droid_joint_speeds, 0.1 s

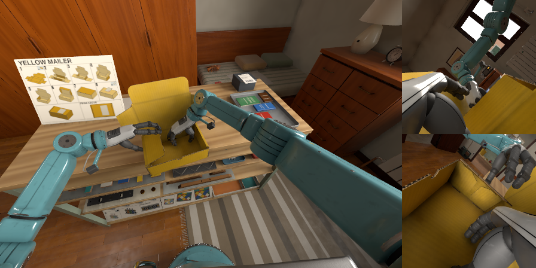R joints 76 -3 -67 36 93 -69 -71, 560 50 837, 0 1 -100, -15 99 1, 53, tips 15 13 124, 21 80 125, 4 81 125. L joints 25 35 -11 96 106 -60 -70, 510 167 916, 29 -61 -74, -23 71 -67, 96, tips 15 9 123, 21 -104 125, 4 -106 125. Torso joints 278. Base. Head -4 48. Camera 156 -6 1331, 67 -5 -74, -7 -100 0

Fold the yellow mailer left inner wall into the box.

[0.00, 0.00, 0.00, 0.01, 0.00, 0.00, 0.00, 0.61, 0.000, 0.000, 0.000, 0.000, 0.000, 0.000, 0.000, 0.000, 0.000, -0.02, 0.00, 0.01, -0.01, 0.01, -0.01, -0.03, 0.01, -0.004, -0.029, 0.015, 0.000, 0.034, 0.005, 0.000, 0.026, 0.000, 0.000, 0.000, 0.000, 0.00, 0.00, 0.00]
